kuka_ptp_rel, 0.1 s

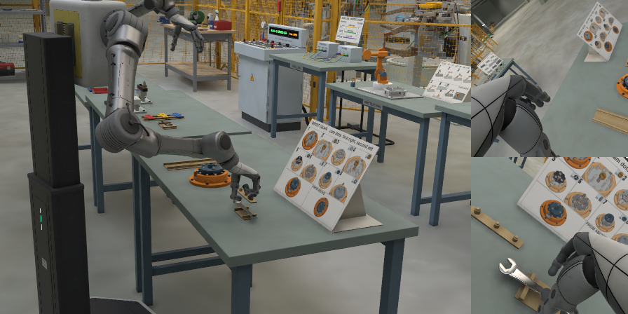R joints -32 42 -6 115 13 -43 37, 337 -504 49, 0 0 -100, 97 -24 0, 11, tips 16 31 122, 18 70 123, 7 47 80, -11 43 71. L joints 49 64 -26 128 82 -79 17, 568 210 467, 0 0 -100, -64 77 0, 104, tips 9 10 133, 25 -112 135, 6 -113 135, -11 -113 131. Torso joints 939. Base. Camera -840 -1970 743, 59 76 -28, 79 -61 2

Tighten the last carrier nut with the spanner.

R: PTP_REL {A1 -0.01, A2 0.09, A3 0.01, A4 0.14, A5 0.02, A6 -0.11, A7 0.08}
R: GRIP(11.6)
